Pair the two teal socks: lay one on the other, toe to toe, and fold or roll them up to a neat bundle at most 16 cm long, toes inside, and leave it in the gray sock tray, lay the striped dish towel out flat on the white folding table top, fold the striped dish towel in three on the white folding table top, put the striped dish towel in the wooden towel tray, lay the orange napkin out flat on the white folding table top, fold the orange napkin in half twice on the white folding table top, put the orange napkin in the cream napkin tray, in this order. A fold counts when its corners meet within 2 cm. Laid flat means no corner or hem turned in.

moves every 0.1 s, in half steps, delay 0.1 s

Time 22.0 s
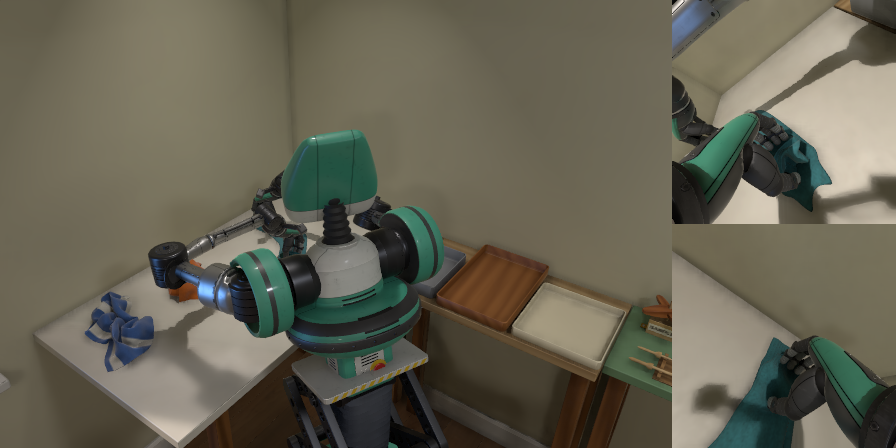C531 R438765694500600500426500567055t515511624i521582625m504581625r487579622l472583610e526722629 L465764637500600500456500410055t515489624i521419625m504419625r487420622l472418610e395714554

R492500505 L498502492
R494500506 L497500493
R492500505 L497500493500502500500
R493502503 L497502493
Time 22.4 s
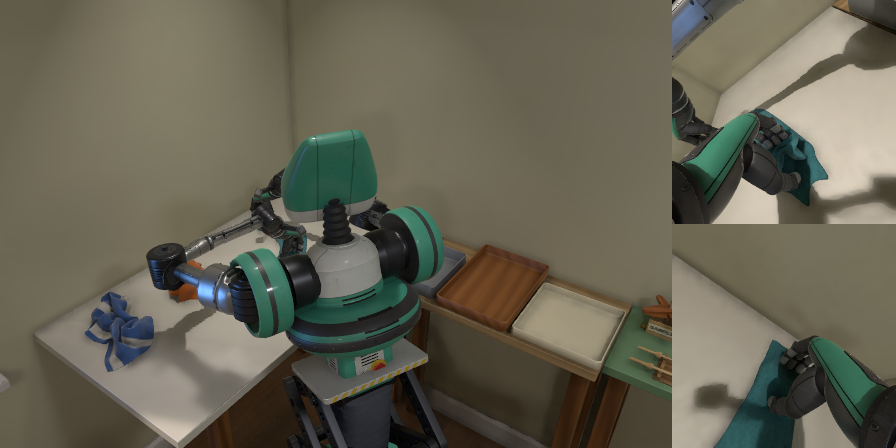C531 R436765695500600500426500567054t515512624i521581626m504582626r487582621l472584609e522721628 L465765635500600500455500411054t515488624i521419625m504419625r487418622l472416609e394715553

hold
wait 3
R500500500
L501500498
L499500490
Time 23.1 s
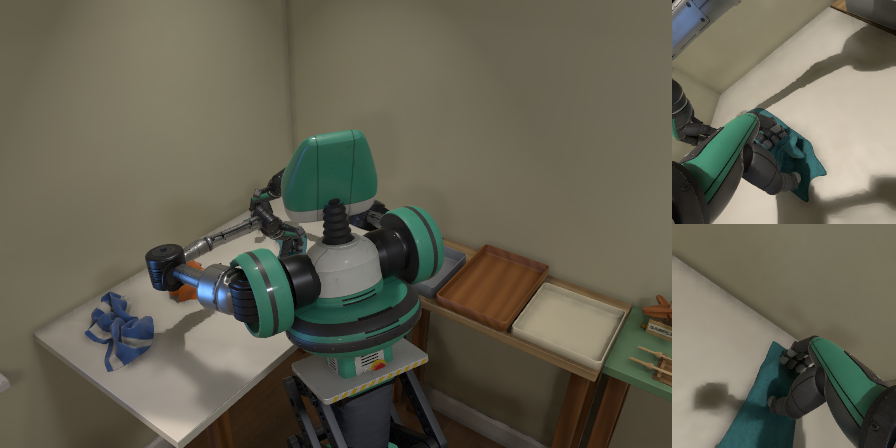C531 R436765695500600500426500567054t515512624i521581626m504582626r487582621l472584609e522721628 L464765634501600500455500411054t515488624i521419625m504419625r487418622l472416609e394715553

L500498481
L498498477
L498498477
L499500476
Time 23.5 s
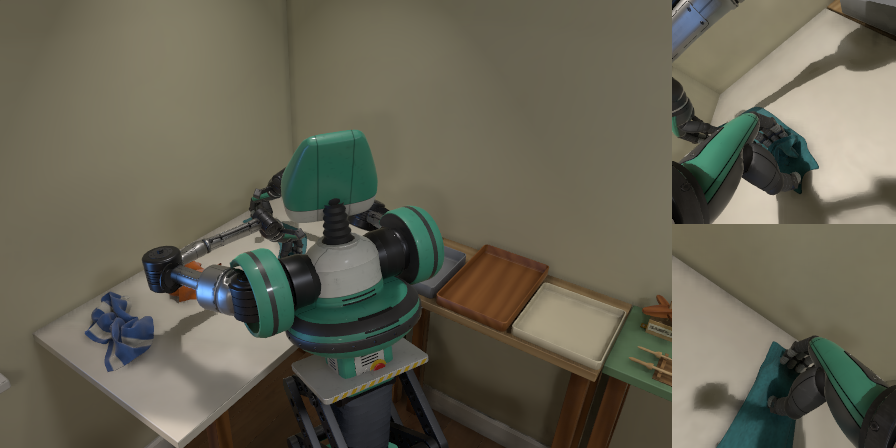C531 R436765695500600500426500567054t515512624i521581626m504582626r487582621l472584609e522721628 L464765631500600500455500411054t515488624i521419625m504419625r487418622l472416609e392715550

L499500476
L499500476
L499500476
L498500477
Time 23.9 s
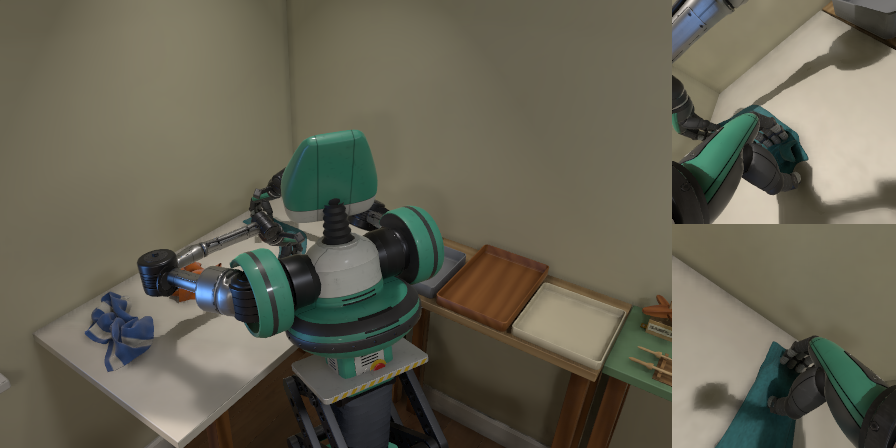C531 R436765695500600500426500567054t515512624i521581626m504581626r487582621l472584609e522721628 L464765626501600500455500411054t515488624i521418625m504419625r487418622l472416609e390715547

L501500477
L499500476
L498500477
L498498477
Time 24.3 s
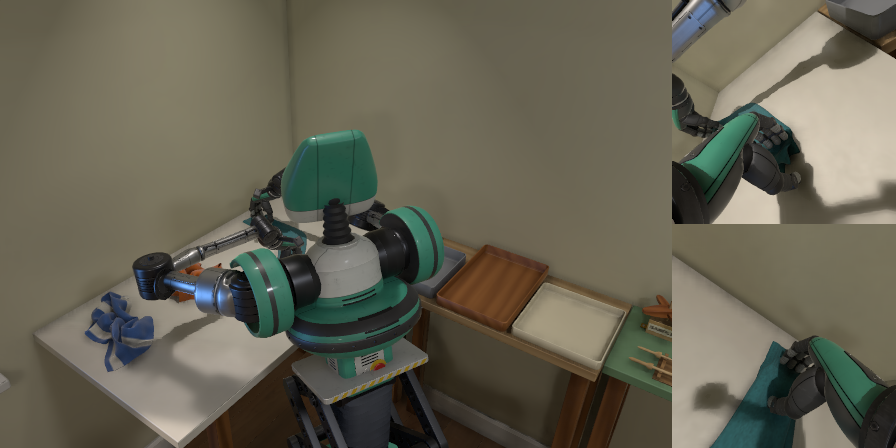C531 R436765695500600500426500567054t515512624i521581626m504582626r487582621l472584609e522721628 L464765620501600500455500411054t515488624i521419625m504418625r487418622l472416609e388715544

L500498478
L501498487
hold
hold
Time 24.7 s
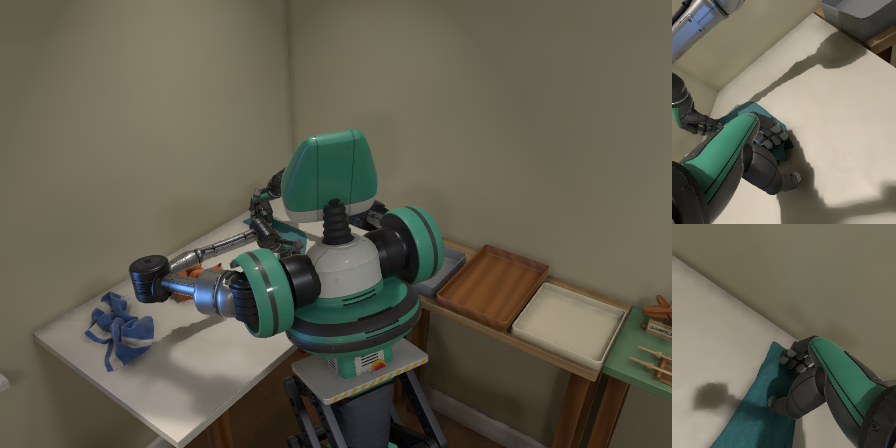C531 R436765695500600500426500567054t515512624i521581626m504582626r487582621l472584609e522721628 L464765617501600500455500411054t515488624i521419625m504418625r487418622l472416609e387715541

R500478500 L498478499
R501458498500502500500 L497458498500498500500
R504446493500504500500 L492448495502494501500e493470496
R507446490500506500500 L485448490500490500500
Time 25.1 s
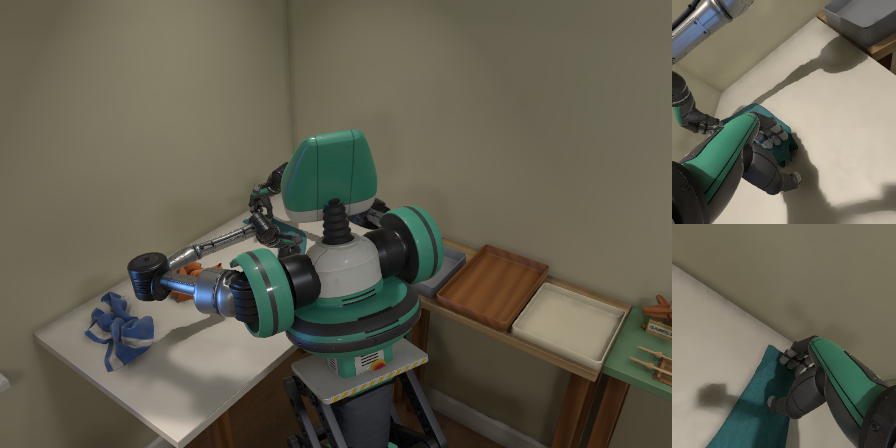C531 R436760695500600500427500568054t515512624i521581626m504582626r487582621l472584609e522719629 L463759617501600500456500410054t515488624i521419625m504418625r487418622l472416609e387714541

R511454486500510500500 L477452488500486500500
R516460479500512500500 L470456488500482500500
R524466475498512499500 L463460483499480502500
R528466471498512499500 L455462478499480502500
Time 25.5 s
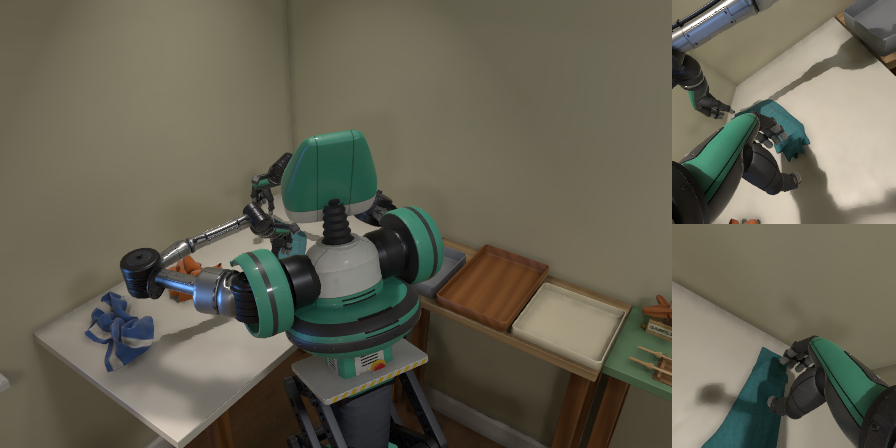C531 R439750691500600500432500573054t515512624i521581626m504582626r487582621l472584609e527718631 L457749614500600500467501406054t515488624i521419625m504418625r487418622l472416609e384708537

R533470467500514500500 L446466472500480500500
R539474461500514500500 L439470470500480500500
R547478454498512499500e554500509 L431472467498478499500
R552478450498512499500 L426474464497480501500
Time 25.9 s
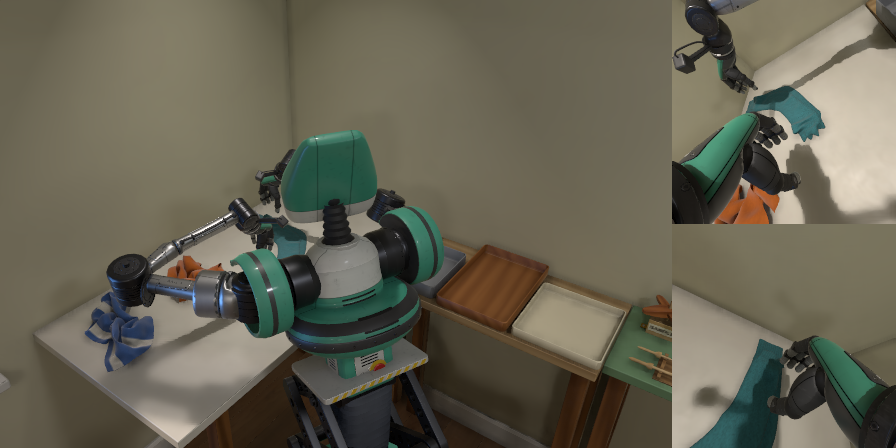C531 R447744684500600501440499580054t515512624i521581626m504582626r487582621l472584609e537719633 L445742608500600501482501402054t515488624i521419625m504418625r487418622l472416609e381705526

R556482446498512499500 L416480460499480502500
R561488442498512499500 L408486457499480502500
R561492442498512499500 L408488457500482500500
R558494444497510498500 L416492460500484500500
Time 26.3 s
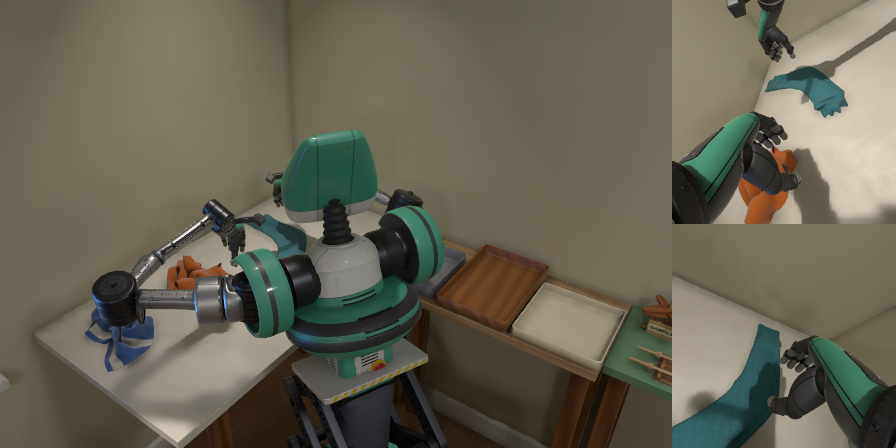C531 R459741672500600501448499585054t515512624i521581626m504582626r487582621l472584609e550720634 L427738599500600500497500400054t515488624i521419625m504418625r487418622l472416609e379704507

R545496456497508498500 L431496467499486502500
R533500467498506499500 L450498475497490501500
R518502483 L473498487
L491498496500498500500
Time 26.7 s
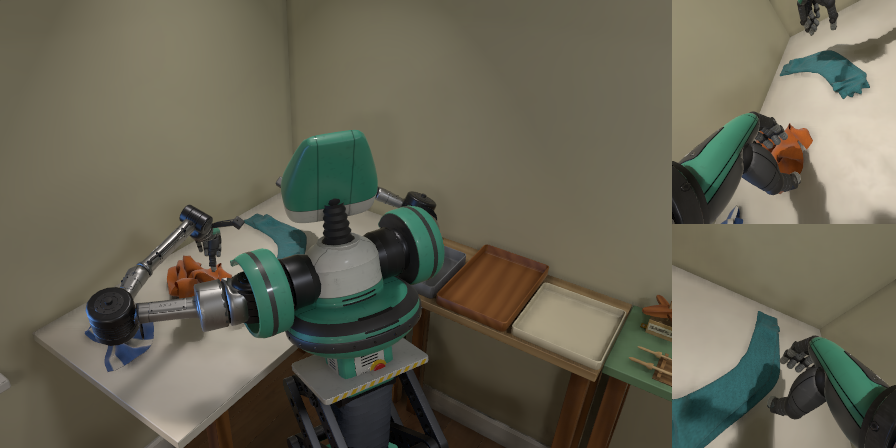C531 R469740663500600501453499588054t515512624i521581626m504582626r487582621l472584609e560722633 L413737592500600500506500400054t515488624i521419625m504418625r487418622l472416609e381704492

R500500500
hold
R499498494t500498500i500502500m500502500r500502500l500502500
R495500471500508500500t500493500i500507500m500507500r500507500l501504500e493496503
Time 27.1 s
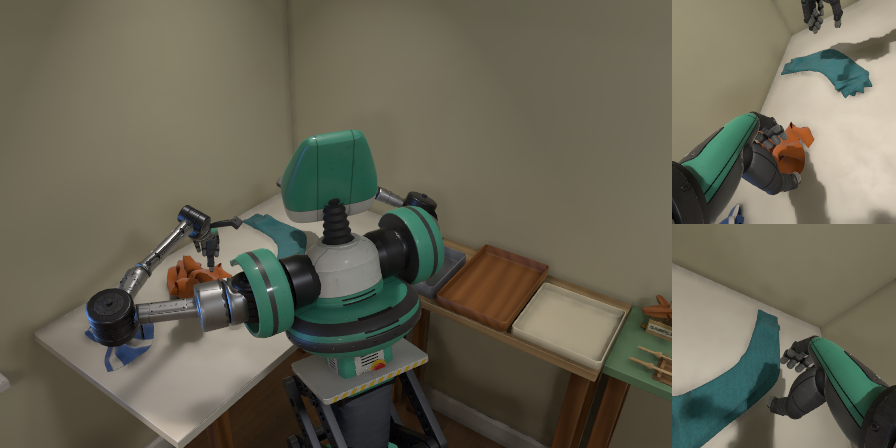C531 R469740663500600500453500588054t515512624i521581626m504582626r487582621l472584609e560722633 L413737592500600500506500400054t515488624i521419625m504418625r487418622l472416609e381704491

R491504444502516501500l501503500
R486512419503524499500 L500500500
R483522405504530500500l500502500
R483532405504532500500e450506501
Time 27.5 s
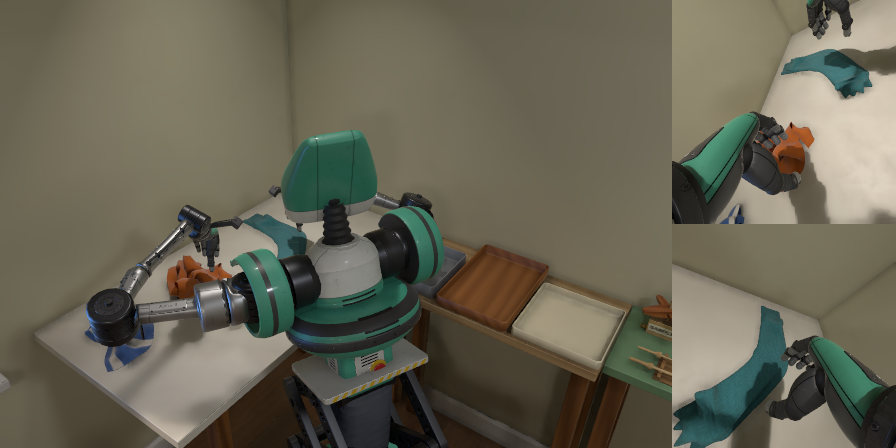C531 R466742650500600502465498594067t515506624i521588626m504588626r487589621l473588609e557723633 L413737592500600500506500400054t515488624i521419625m504418625r487418622l472416609e381704491

R483538415503532499500l500502499e449486505
R485544428503532499500e446478506
R487550439504532500500l500501500e445488500
R488554452503528499500l500499501e452490497
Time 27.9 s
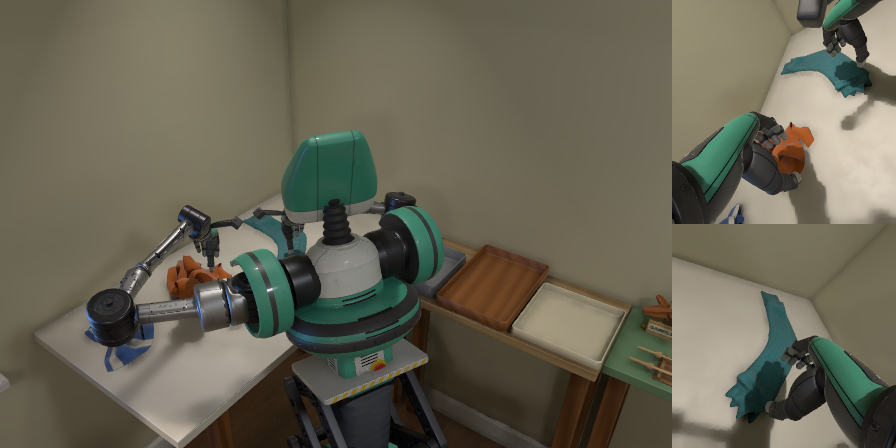C531 R463751632500600505489495599068t515505624i521588626m504588626r487589621l473590609e546721634 L413737592500600500506500400054t515488624i521419625m504418625r487418622l472416609e381704491

R491556463503520499500l500499501e461488498
R495550475500514500500l500501500e474488500
R497542486500508500500l500501500e484492499
R499522494500504500500
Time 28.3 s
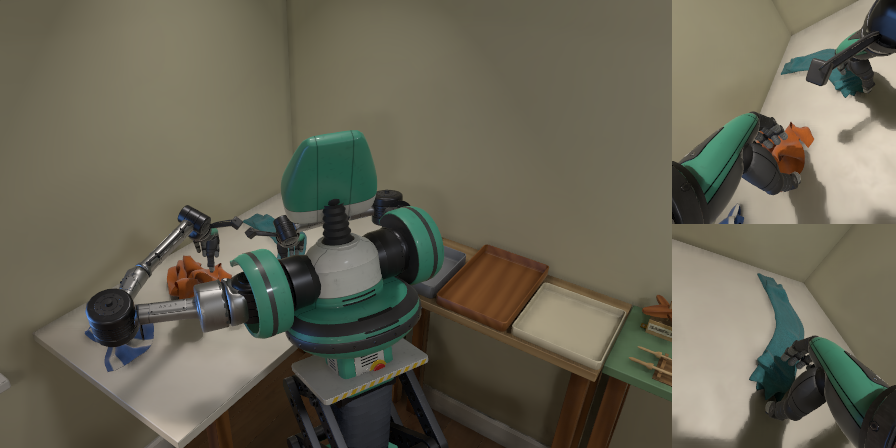C531 R461762625501600507503493600068t515505624i521588626m504588626r487589621l473590609e538719633 L413737592500600500506500400054t515488624i521419625m504418625r487418622l472416609e381704491

hold
hold
R500500500
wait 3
R500502500
R500504500
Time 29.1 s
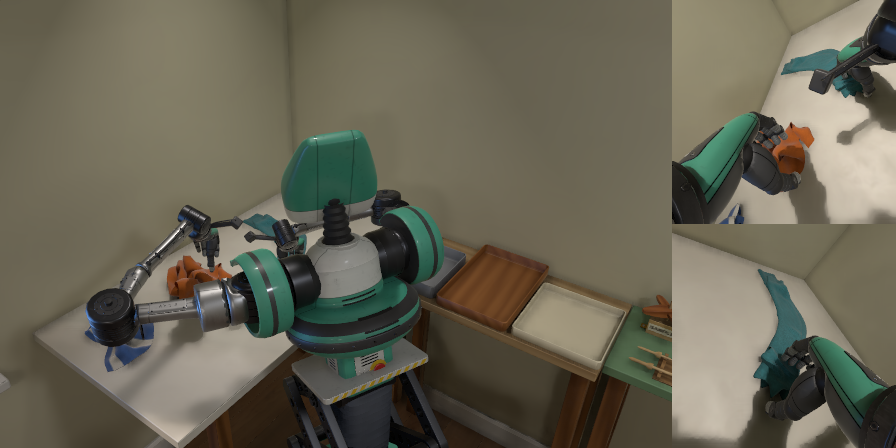C531 R461764625501600507504493600068t515505624i521588626m504588626r487589621l473589609e537719633 L413737592500600500506500400054t515488624i521419625m504418625r487418622l472416609e381704491

R500506500
R500506500
R500504500
R500504500
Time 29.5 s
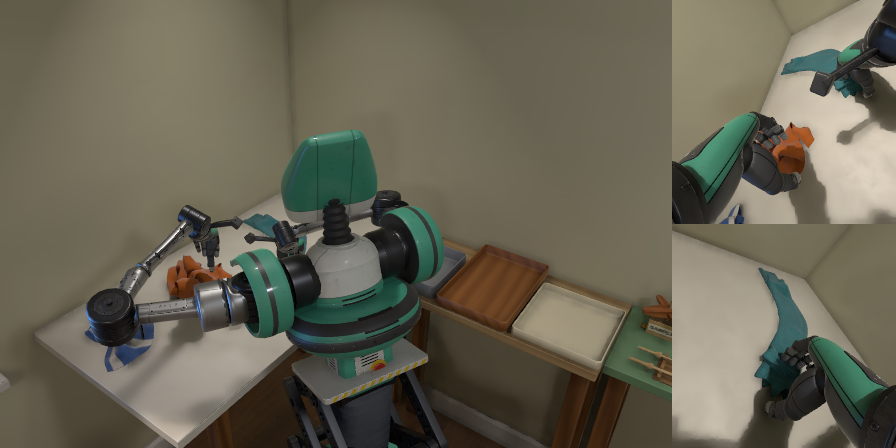C531 R461766625501600507504493600068t515505624i521588626m504588626r487589621l473589609e537720633 L413737592500600500506500400054t515488624i521419625m504418625r487418622l472416609e381704491

R500504500
R500504500
hold
Rt501501500
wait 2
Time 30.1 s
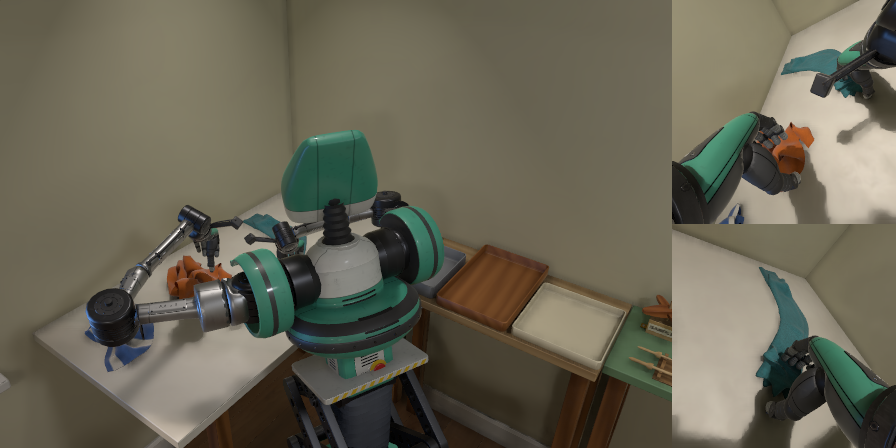C531 R461766625501600506504494600068t514505624i521588626m504588626r487589621l473589609e537720633 L413737592500600500506500400054t515488624i521419625m504418625r487418622l472416609e381704491

R502502501t501506500i500496500m500495500r500495500l500497500
R502502504l500497500
R502502508i500496500m500495500r500495500l500498500
R502502508t500506500i500496500m500495500r500495500l499501499
R502502508i500496500m500495500r500495500l499503498
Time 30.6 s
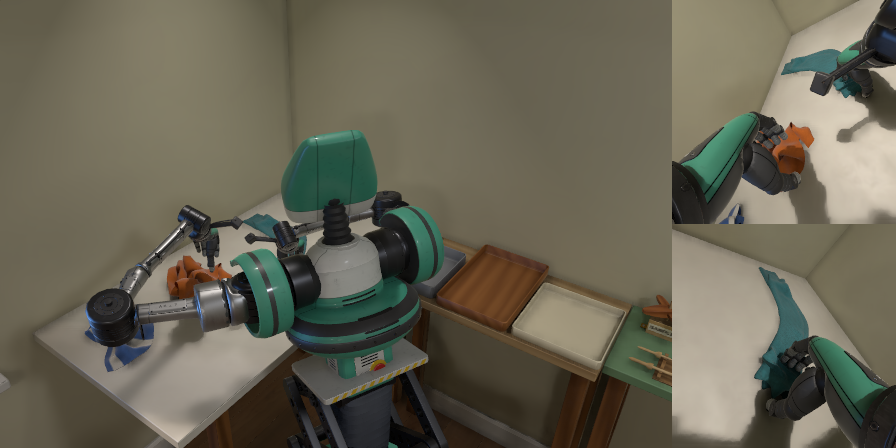C531 R461766626501600506504494600060t515508624i521583626m504583626r487583621l474583611e538720633 L413737592500600500506500400054t515488624i521419625m504418625r487418622l472416609e381704491

R502502508t500506500i500495500m500495500r500495500
R502504508t500505500i500495500m500495500r500495500l499508498
R500504507t500505500i500495500m500495500r500495500
R500504507t500505500i500494500m500494500r500495500
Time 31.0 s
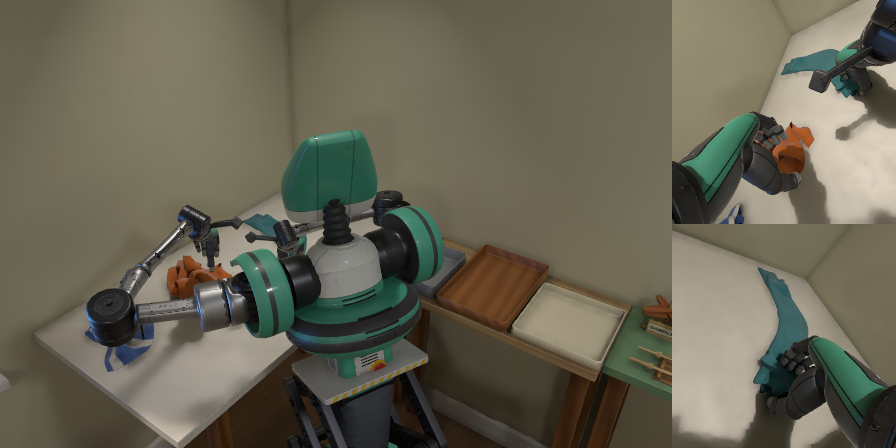C531 R461766628501600506504494600051t515511624i521577626m504577626r487576621l473588610e538720633 L413737592500600500506500400054t515488624i521419625m504418625r487418622l472416609e381704491

R502504508t500505500i500494500m500494500r500495500
R502504508t500505500i500494500m500494500r500495500
R502504508t500505500i500494500m500494500r500495500
R502504508t500505500i500494500m500494500r500495500
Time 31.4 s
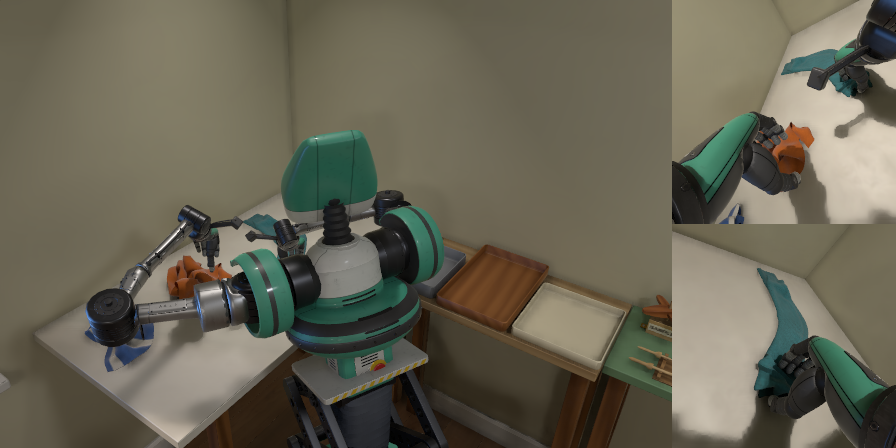C531 R462766629500600507504493600042t515514624i521571626m504571626r488571621l472590609e539720633 L413737592500600500506500400054t515488624i521419625m504418625r487418622l472416609e381704491

R502504508t500505500i500494500m500494500r500495500
R502504508t500505500i500493500m500494500r500495500
R502504508t500505500i500493500m500494500r500495500
R501504506t500505500i500493500m500494500r500495500
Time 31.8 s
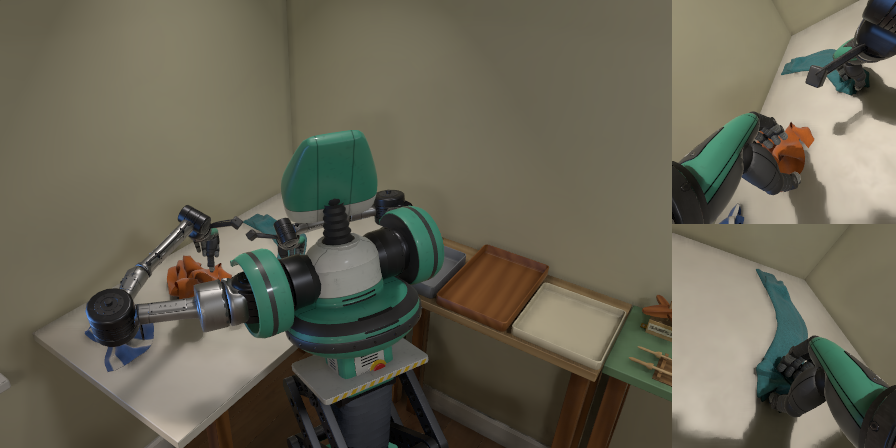C531 R462766631501600507504493600031t515518624i521564626m504564626r488565621l472590609e540719633 L413737592500600500506500400054t515488624i521419625m504418625r487418622l472416609e381704491

Rt500505500i500493499m500494500r500495500
Rt500505500i500492499m500494500r500495500
Rt500505500i500493499m500494500r500495500
R501506498t500505500i500494500m500495500r500495500
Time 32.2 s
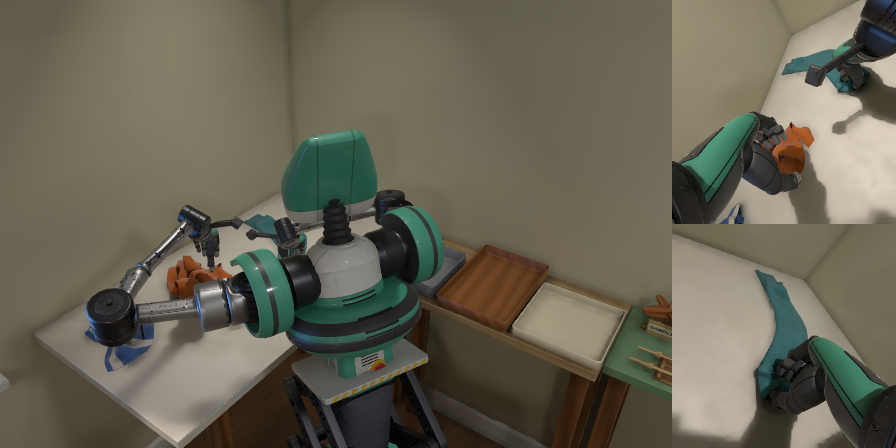C531 R462766631501600507504493600016t515524624i521555626m504556625r488558622l472590609e540719633 L413737592500600500506500400054t515488624i521419625m504418625r487418622l472416609e381704491

Rt500505500i500495500m500495500r500495500
Rt500505500i500494499m500495500r500495500
Rt500505500i500494499m500495500r500495500
Rt500506500m500495500r500495500
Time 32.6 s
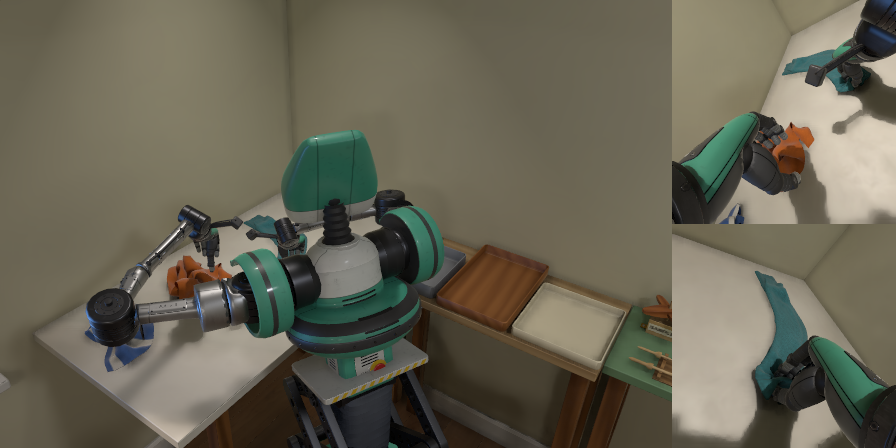C531 R462766631501600507505493600007t515528625i521550625m504551625r488553622l472590609e540719633 L413737592500600500506500400054t515488624i521419625m504418625r487418622l472416609e381704491

R501504498t500507500m500499500r500495500
Rt500505499
Rt501519494i499491496m500495497
Rt503533486i497484492m501490495l500499500
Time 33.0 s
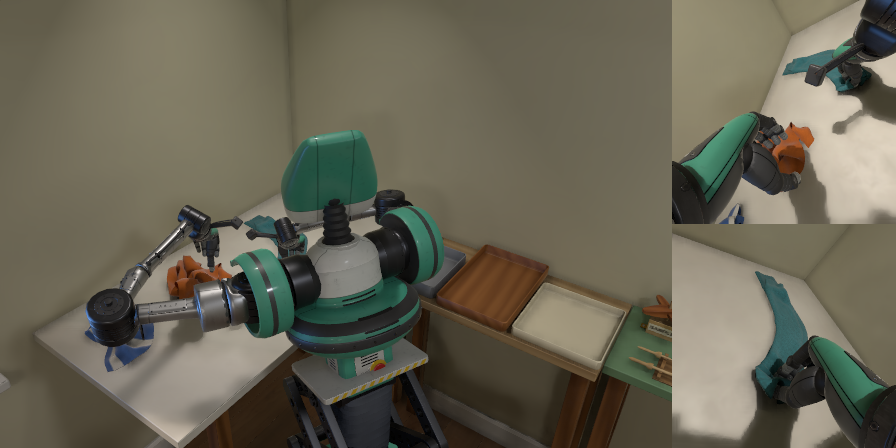C531 R462766631501600507504493600004t515530625i522547625m504550625r488547622l472590609e540719633 L413737592500600500506500400054t515488624i521419625m504418625r487418622l472416609e381704491

Rt505543478i496478488m501487493l500498501
Rt505542479m501488494
Rl500498501
R499494502l501499500
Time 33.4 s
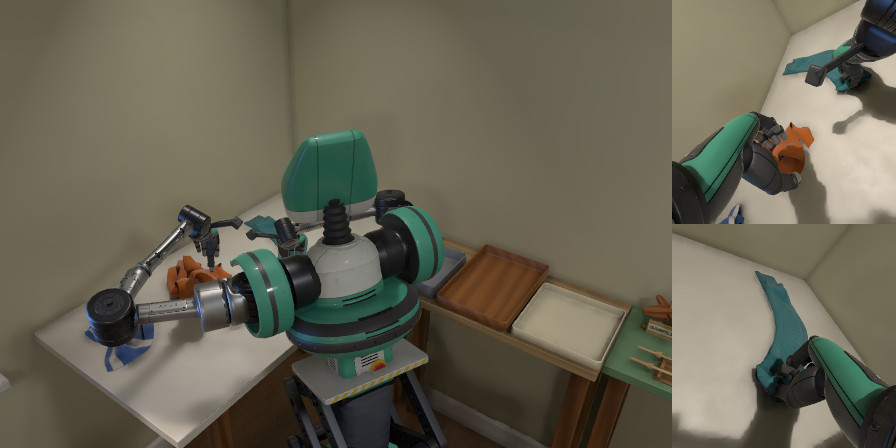C531 R462766631501600507504493600002t516532625i522548625m505549625r488547622l472588609e540719633 L413737592500600500506500400054t515488624i521419625m504418625r487418622l472416609e381704491

R501478506498498499500m500487493e504470505
R501464510497496501500t505541479m500487493l500501500e508448510
R501454510499494502500l500503499e509444508
R502456508e508448505
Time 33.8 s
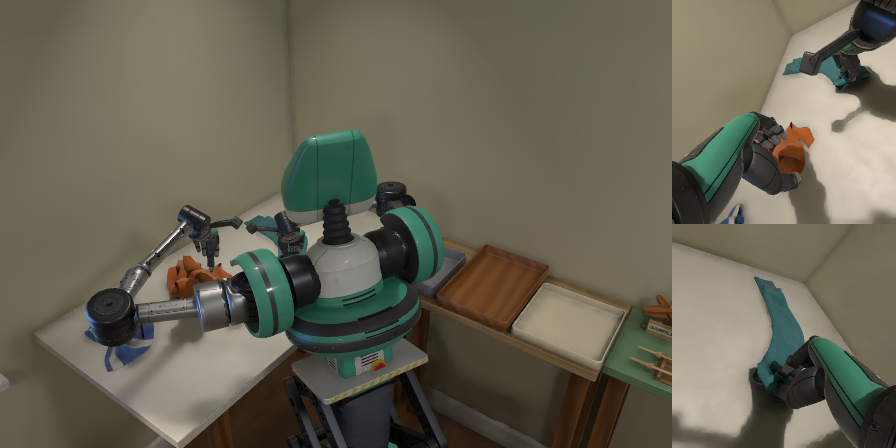C531 R462761633500600506502494600001t515532625i522548625m503548625r488547622l472586610e541714634 L413737592500600500506500400054t515488624i521419625m504418625r487418622l472416609e381704491

R501454513498496499500t505542479e509446501
R501466510
R501482503e504480500
hold
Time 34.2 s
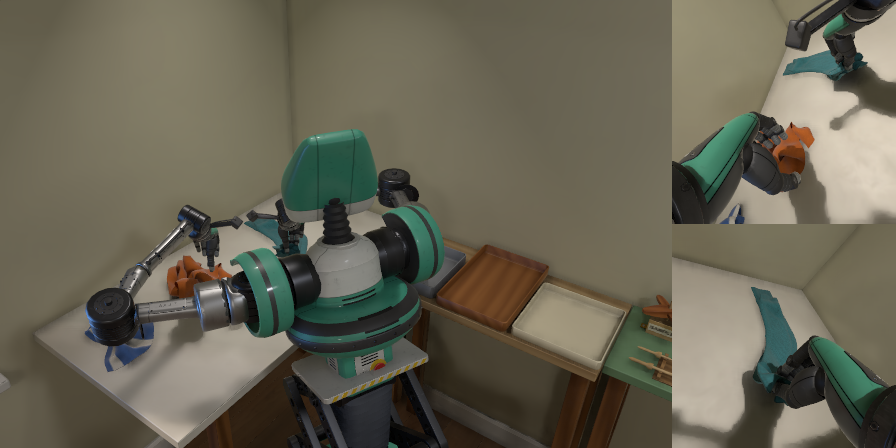C531 R462753635501600505500495600001t515532625i522548625m503549626r488547622l472586610e542704635 L413737592500600500506500400054t515488624i521419625m504418625r487418622l472416609e381703491

hold
hold
R500500500
hold
R498494506499496502500
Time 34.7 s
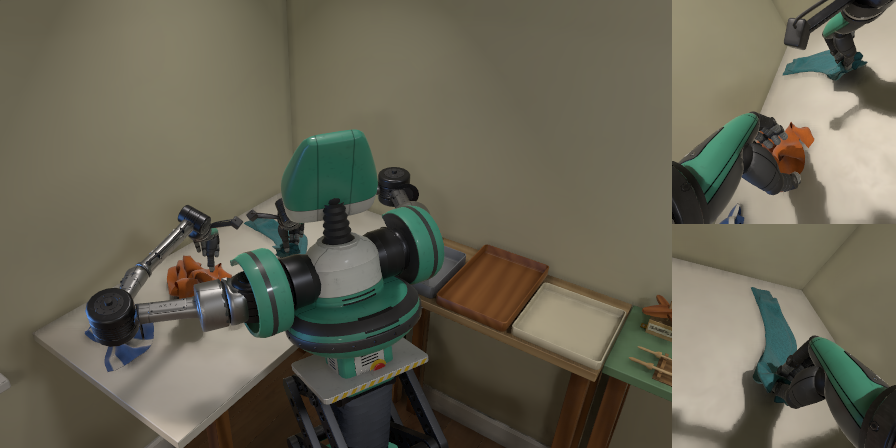C531 R462753635501600505500495600001t515532625i522548625m503549626r488547622l472586610e542703635 L413737592500600500506500400054t515488624i521419625m504418625r487418622l472416609e381703491

R496482517499492502500
R496472528500490500500
R491464540497486501500
R488464547497482501500
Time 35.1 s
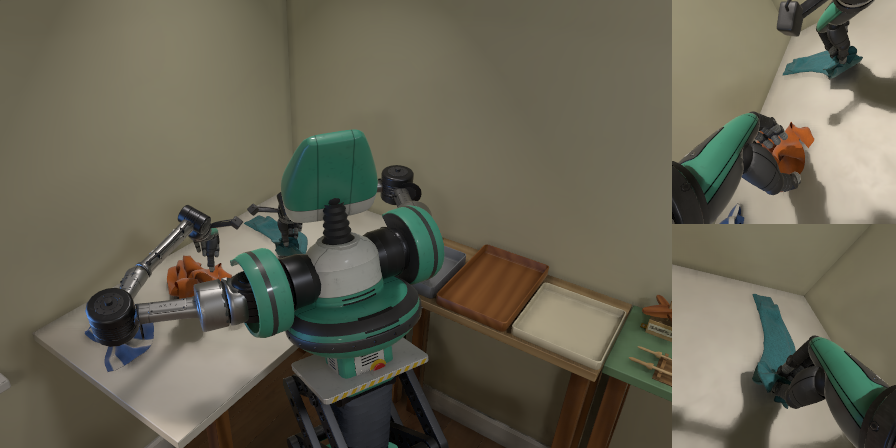C531 R460748640500600504492496600001t516532625i522548625m503548626r488547622l472586610e546701635 L413737592500600500506500400054t515488624i521419625m504418625r487418622l472416609e381703491

R487470553497480501500
R486476555497480501500
R483480556497478501500e512490500
R481484559497476501500
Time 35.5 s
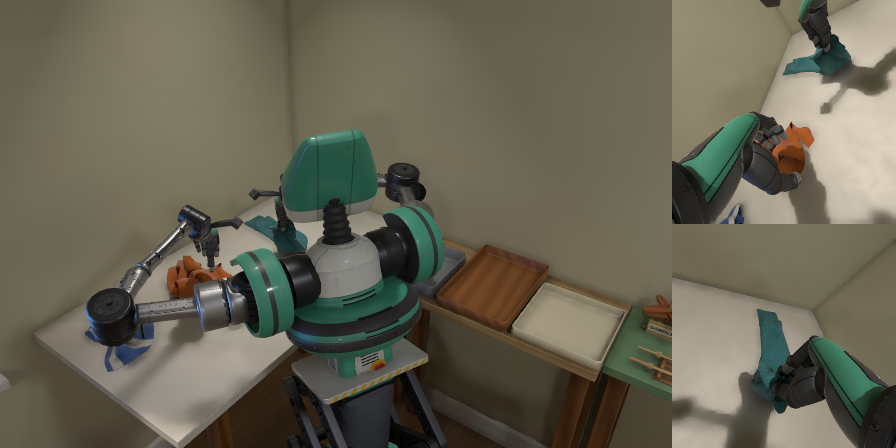C531 R457743650500600502479498598001t516532625i522548625m503548626r488547622l472587610e548699635 L413737592500600500506500400054t515488624i521419625m504418625r487418622l472416609e381703491

R480488561498476499500
R478490560500476500500
R477496557499476502500
R479504558499476502500
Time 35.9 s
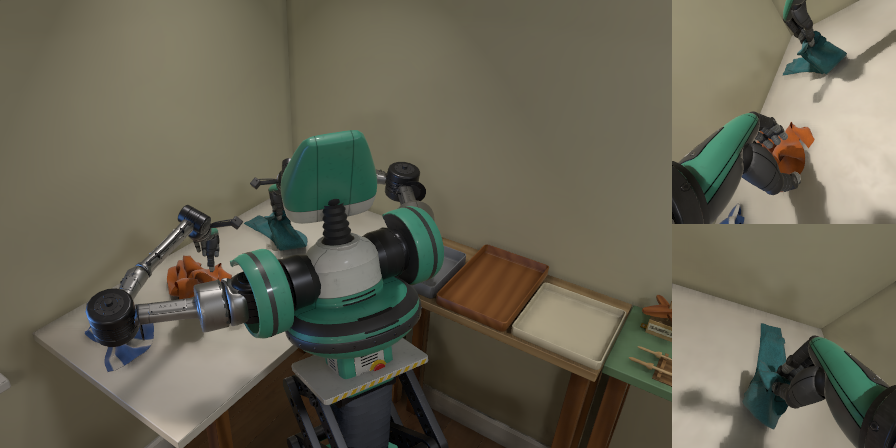C531 R453740663500600500461500592001t516532625i522548625m503548625r488547622l472587610e548699635 L413737592500600500506500400054t515488624i521419625m504418625r487418622l472416609e381704491

R479512558500476500500e488506500
R477518557502478501500
R477522554502478501500
R476526551499478502500
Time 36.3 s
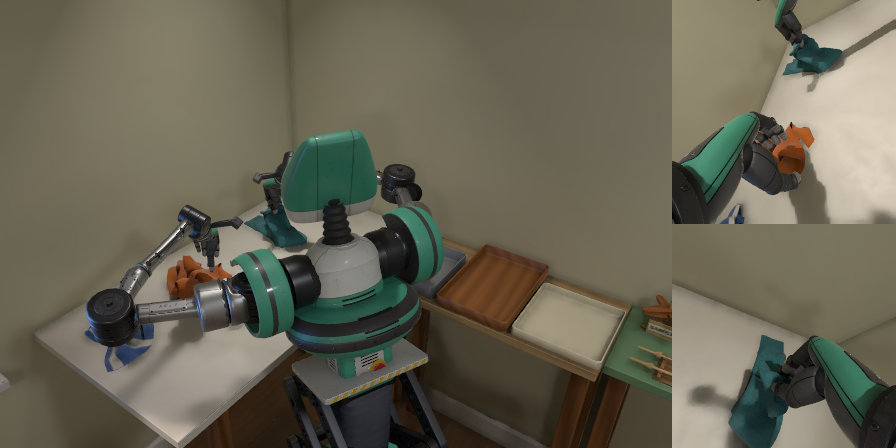C531 R448743676501600499446501584001t517533625i522548625m503548625r488547622l472587610e545700635 L413737592500600500506500400054t515488624i521419625m504418625r487418622l472416609e381704491

R477528547499480502500
R477534542500482500500
R478540538499484497500
R480544535497488498500
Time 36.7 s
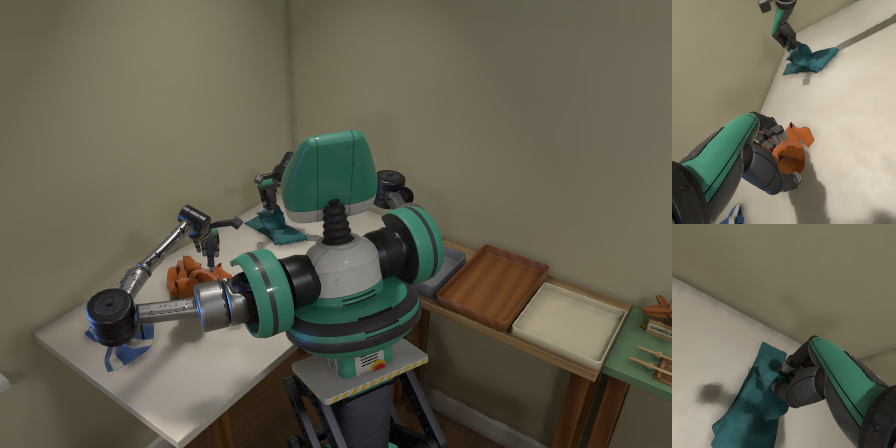C531 R443750686501600498434502575001t517533625i522549625m503548625r488547622l472587610e538705635 L413737592500600500506500400054t515488624i521419625m504418625r487418622l472416609e381704491

R483544530497488498500
R485540523498490499500
R489532517498492499500
R495520508
